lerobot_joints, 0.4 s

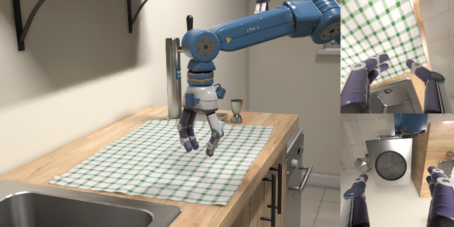R joints 164 1 83 -1 -80 -90, 533 -234 1226, 0 0 -100, 0 100 0, 126, tips 0 -75 146, 12 74 147, -12 74 147. L joints 139 61 44 -41 -77 -64, 451 725 1005, 2 0 -100, -92 40 -2, 38, tips 0 28 146, 12 -27 147, -12 -27 147. Torso joints 729. Camera 76 1709 1340, 40 -88 -23, -91 -41 -4
{"right_j1.pos": 164.0, "right_j2.pos": 1.3, "right_j3.pos": 83.3, "right_j4.pos": -1.2, "right_j5.pos": -79.8, "right_j6.pos": -90.3, "right_grip.pos": 100, "right_thumb_x.pos": 0.0, "right_thumb_y.pos": -74.9, "right_thumb_z.pos": 145.6, "right_index_x.pos": 11.5, "right_index_y.pos": 73.6, "right_index_z.pos": 146.7, "right_middle_x.pos": -11.5, "right_middle_y.pos": 73.6, "right_middle_z.pos": 146.7, "left_j1.pos": 139.3, "left_j2.pos": 61.3, "left_j3.pos": 44.2, "left_j4.pos": -41.0, "left_j5.pos": -77.2, "left_j6.pos": -63.7, "left_grip.pos": 30, "left_thumb_x.pos": 0.0, "left_thumb_y.pos": 27.9, "left_thumb_z.pos": 145.8, "left_index_x.pos": 11.5, "left_index_y.pos": -26.9, "left_index_z.pos": 146.9, "left_middle_x.pos": -11.5, "left_middle_y.pos": -26.7, "left_middle_z.pos": 146.7, "t1.pos": 728.6}

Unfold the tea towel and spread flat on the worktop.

{"right_j1.pos": 163.9, "right_j2.pos": 1.3, "right_j3.pos": 83.2, "right_j4.pos": -1.2, "right_j5.pos": -79.8, "right_j6.pos": -90.3, "right_grip.pos": 100, "right_thumb_x.pos": 0.0, "right_thumb_y.pos": -74.9, "right_thumb_z.pos": 145.6, "right_index_x.pos": 11.5, "right_index_y.pos": 73.6, "right_index_z.pos": 146.8, "right_middle_x.pos": -11.5, "right_middle_y.pos": 73.6, "right_middle_z.pos": 146.8, "left_j1.pos": 146.2, "left_j2.pos": 70.9, "left_j3.pos": 41.7, "left_j4.pos": -50.7, "left_j5.pos": -74.5, "left_j6.pos": -84.7, "left_grip.pos": 30, "left_thumb_x.pos": 0.0, "left_thumb_y.pos": 28.0, "left_thumb_z.pos": 145.8, "left_index_x.pos": 11.5, "left_index_y.pos": -27.0, "left_index_z.pos": 146.8, "left_middle_x.pos": -11.5, "left_middle_y.pos": -26.8, "left_middle_z.pos": 146.7, "t1.pos": 728.6}
